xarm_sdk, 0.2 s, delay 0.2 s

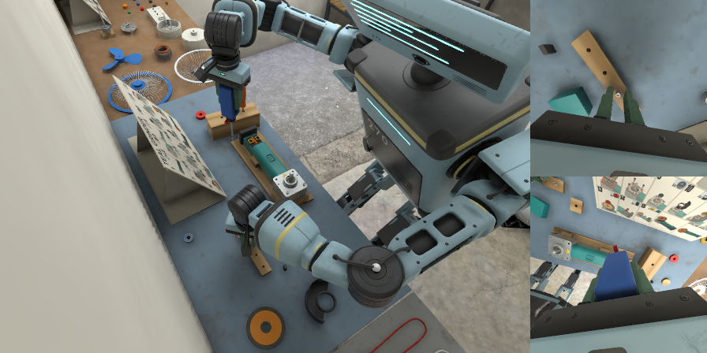R 469 -280 278, 0 0 -100, 64 -77 0, 42. L 536 29 31, 0 0 -100, 80 -60 0, 19. Base. Camera 662 385 861, -25 -54 -81, -92 39 3
right.set_servo_cartesian([469.1, -279.7, 278.3, 180.0, 0.0, 40.0])
right.set_gripper_position(323)
left.set_servo_cartesian([535.9, 28.9, 30.8, -179.9, 0.2, 53.2])
left.set_gripper_position(146)
base.move(0.0, 0.0, 0.0)

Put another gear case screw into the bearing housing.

right.set_servo_cartesian([468.8, -279.4, 279.2, 180.0, 0.0, 40.0])
right.set_gripper_position(246)
left.set_servo_cartesian([535.0, 28.9, 30.6, -180.0, 0.1, 53.3])
left.set_gripper_position(115)
